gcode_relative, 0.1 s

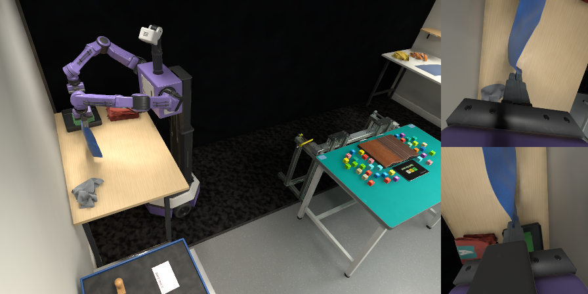R 533 -168 1121, 2 14 -99, 99 -12 1, 2. L 566 90 1123, -3 -24 -97, -99 12 0, 2. Base. Camera 761 1651 2219, -47 -60 -65, -83 56 8

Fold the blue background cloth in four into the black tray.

T1 G91 G1 X0.0 Y0.0 Z0.0 A0.0 B0.0 C0.0 S0.4
T2 G91 G1 X0.0 Y0.0 Z0.0 A0.0 B0.0 C0.0 S0.0
